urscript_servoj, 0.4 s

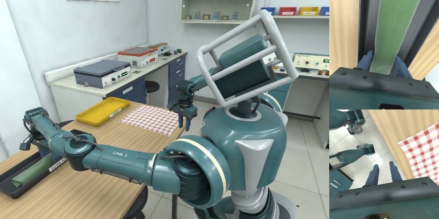R joints 110 40 -98 126 -74 85 -5, 333 -116 66, 0 0 -100, 100 -1 0, 30. L joints 90 32 -83 29 84 -89 -72, 639 410 22, 8 1 -100, 93 35 8, 62. Torso joints 253. Base. Camera -151 525 578, 62 -64 -46, -72 -69 0
servoj([1.9283, 0.6946, -1.7067, 2.2036, -1.2946, 1.4906, -0.0850]) # right
rq_move(185) # right
servoj([1.5763, 0.5548, -1.4514, 0.5139, 1.4615, -1.5522, -1.2579]) # left
rq_move(112) # left
set_torso([0.253])
set_base([0.000, 0.000, 0.0000])

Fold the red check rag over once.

servoj([1.9305, 0.6946, -1.7049, 2.2031, -1.2915, 1.4924, -0.0853]) # right
servoj([1.6617, 0.6095, -1.4599, 0.6645, 1.4753, -1.6523, -1.1762]) # left
set_torso([0.252])
set_base([0.000, 0.000, -0.0005])
